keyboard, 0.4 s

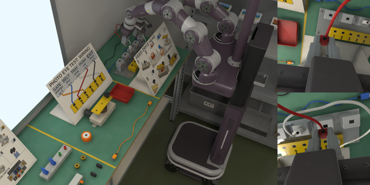R -5 1291 1762, -21 97 11, 46 0 89, 17. L -71 1169 1514, -22 97 11, 45 0 89, 17. Base. Camera 1456, 1 73 68, 100 -1 0

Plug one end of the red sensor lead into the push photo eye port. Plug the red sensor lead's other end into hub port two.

R> a3 f26 w1 i3 j6 x17 L> x17
